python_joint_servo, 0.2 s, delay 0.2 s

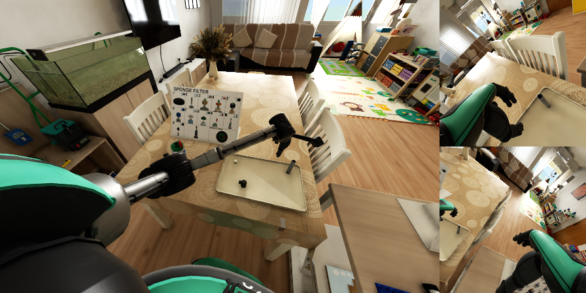R joints 8 111 18 112 101 -69 29, 445 -352 476, 0 0 -100, 100 0 0, 96, tips 15 -12 123, 21 106 124, 4 106 125, -13 107 122, -28 104 102. L joints 51 8 -52 77 16 -72 39, 593 -30 158, 5 0 -100, -98 18 -5, 42, tips 15 -18 124, 23 -75 125, 6 -75 125, -10 -40 66, -21 -39 60. Torso joints 315. Base. Head 23 42. Camera 102 32 614, 64 29 -71, 39 -92 -2
right.servo_j([0.145, 1.933, 0.306, 1.961, 1.758, -1.200, 0.508])
right.gripper.move(0.096)
right.move_thumb(0.015, -0.012, 0.123)
right.move_index(0.021, 0.106, 0.124)
right.move_middle(0.004, 0.106, 0.125)
right.move_ring(-0.013, 0.107, 0.122)
right.move_little(-0.028, 0.104, 0.102)
left.servo_j([0.896, 0.133, -0.911, 1.348, 0.287, -1.259, 0.689])
left.gripper.move(0.042)
left.move_thumb(0.015, -0.018, 0.124)
left.move_index(0.023, -0.075, 0.125)
left.move_middle(0.006, -0.075, 0.125)
left.move_ring(-0.010, -0.040, 0.066)
left.move_little(-0.021, -0.039, 0.060)
torso.move(0.315)
base.move(0.000, 0.000, 0.000)
head.move(0.401, 0.733)

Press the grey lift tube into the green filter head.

right.servo_j([0.143, 1.932, 0.305, 1.963, 1.756, -1.198, 0.510])
left.servo_j([1.002, -0.065, -1.017, 0.992, 0.280, -1.088, 0.748])
left.move_ring(-0.010, -0.041, 0.066)
torso.move(0.316)
head.move(0.400, 0.733)
